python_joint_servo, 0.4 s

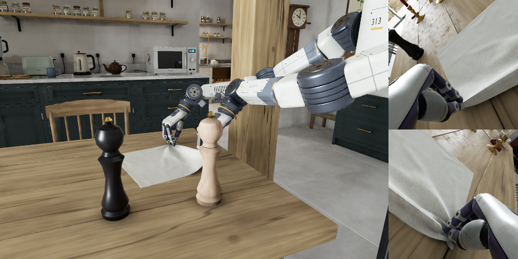R joints 40 44 -36 58 74 -50 -32, 654 -413 16, 2 1 -100, 92 40 2, 0, tips 14 46 123, 22 49 125, 2 50 125, -13 47 122, -27 49 110. L joints 64 -18 -92 56 29 -87 100, 556 -177 55, 1 0 -100, -94 -34 -1, 0, tips 13 -42 125, 22 -49 125, 5 -51 125, -13 -47 122, -28 -49 109. Torso joints 700. Base. Camera 710 629 365, -13 -95 -27, -99 13 0
right.servo_j([0.699, 0.764, -0.624, 1.011, 1.285, -0.868, -0.565])
right.gripper.move(0.000)
right.move_thumb(0.014, 0.046, 0.123)
right.move_index(0.022, 0.049, 0.125)
right.move_middle(0.002, 0.050, 0.125)
right.move_ring(-0.013, 0.047, 0.122)
right.move_little(-0.027, 0.049, 0.110)
left.servo_j([1.122, -0.308, -1.599, 0.981, 0.498, -1.519, 1.737])
left.gripper.move(0.000)
left.move_thumb(0.013, -0.042, 0.125)
left.move_index(0.022, -0.049, 0.125)
left.move_middle(0.005, -0.051, 0.125)
left.move_ring(-0.013, -0.047, 0.122)
left.move_little(-0.028, -0.049, 0.109)
torso.move(0.700)
base.move(0.000, 0.000, 0.000)

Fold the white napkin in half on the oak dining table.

right.servo_j([0.715, 0.803, -0.619, 1.088, 1.270, -0.920, -0.499])
right.move_thumb(0.019, 0.075, 0.108)
right.move_index(0.019, 0.033, 0.117)
right.move_middle(0.004, 0.040, 0.121)
left.servo_j([1.122, -0.309, -1.599, 0.979, 0.499, -1.517, 1.736])
left.move_thumb(0.019, -0.073, 0.108)
left.move_index(0.019, -0.031, 0.117)
left.move_middle(0.005, -0.042, 0.120)
left.move_ring(-0.012, -0.048, 0.122)
